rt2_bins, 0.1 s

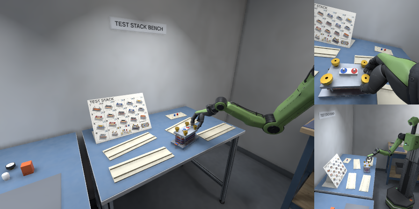R 584 -286 115, 27 24 -93, 66 -75 0, 36, tips 15 21 124, 24 72 126, 6 72 126, -10 40 66. Base. Camera 539 613 559, 31 -89 -32, -94 -33 1

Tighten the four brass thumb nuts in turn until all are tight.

0 129 131 133 122 130 137 160 128 128 128 128 128 128 128 128 128 128 128 128 128 128 128
